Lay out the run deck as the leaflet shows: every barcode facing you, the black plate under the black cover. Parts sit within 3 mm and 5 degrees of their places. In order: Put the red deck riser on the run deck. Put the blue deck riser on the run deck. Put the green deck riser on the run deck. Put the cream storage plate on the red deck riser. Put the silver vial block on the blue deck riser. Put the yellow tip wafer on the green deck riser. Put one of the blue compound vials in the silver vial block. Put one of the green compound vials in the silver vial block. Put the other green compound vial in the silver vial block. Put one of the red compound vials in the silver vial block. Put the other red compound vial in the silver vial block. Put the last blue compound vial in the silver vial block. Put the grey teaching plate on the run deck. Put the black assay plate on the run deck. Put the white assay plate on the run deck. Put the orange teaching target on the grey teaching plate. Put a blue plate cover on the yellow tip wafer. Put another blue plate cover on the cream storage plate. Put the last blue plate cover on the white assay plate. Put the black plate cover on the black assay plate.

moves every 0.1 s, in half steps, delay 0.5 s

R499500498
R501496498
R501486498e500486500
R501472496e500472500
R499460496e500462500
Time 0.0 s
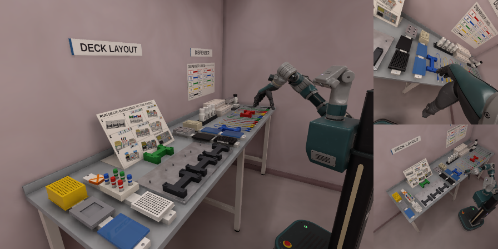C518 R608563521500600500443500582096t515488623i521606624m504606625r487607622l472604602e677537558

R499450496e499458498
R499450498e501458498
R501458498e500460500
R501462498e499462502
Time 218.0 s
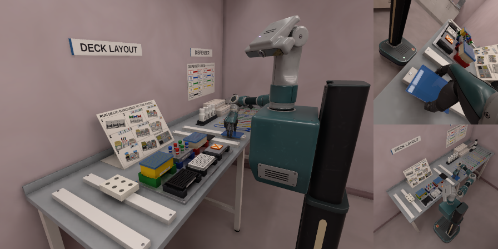C518 R571614550500600500446500416080t515501625i524597626m507597625r491540561l479540555e625554506

Rr500501499l500501499
R499494496
hold
Rr500502499l500501499
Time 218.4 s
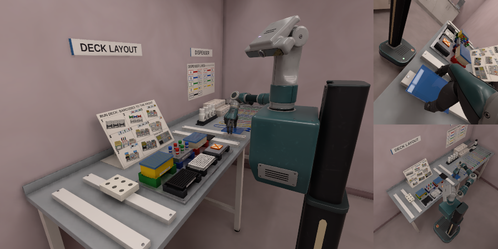C518 R571606550500600500446500416080t515501625i524596626m507597625r490540558l479540553e626553505

R501496496
R498480493500498500500
R494462486500494500500
R479452463500484500500
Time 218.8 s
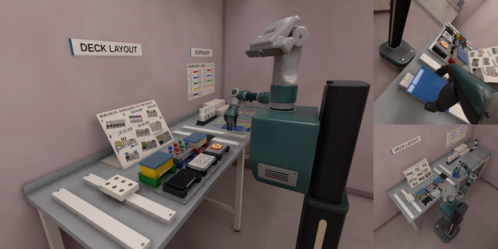C518 R571603550500600500446500416080t515501624i524596626m507597625r490542556l478542552e625553505

R465450439500472500500
R449458413498462499500
R437470398498454499500e482488505
R433484390498450499500e473484509
R435492389498450499500
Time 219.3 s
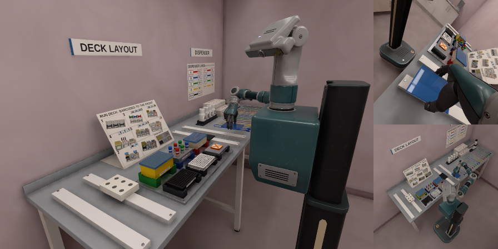C518 R570597548500600500449500414080t515501624i524596626m507597625r490543556l478542551e626552505

R435498389496450499500
R435504389496450499500
R434506386496450499500
R434506386496450499500e421482518
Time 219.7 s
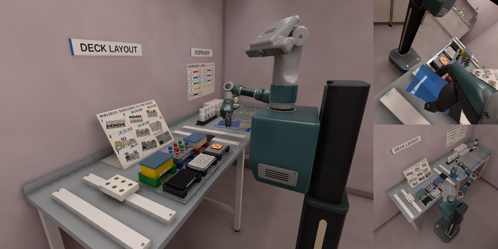C518 R558590529500600500477500403080t515501624i524596626m507597625r490543556l478542551e623550507

R434504386498450499500e409478515
R433506388498450499500e398480509
R434508393496452499500e387482502
R435512395498454499500
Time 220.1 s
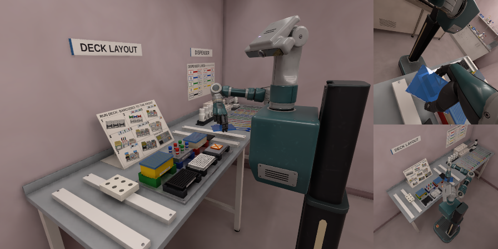C518 R546589508502600499510499401080t515501624i524596626m507597625r490543556l478542551e615548509

R439516398498456499500
R443520406498458499500e382498476
R450526418498462499500
R461532431500468500500
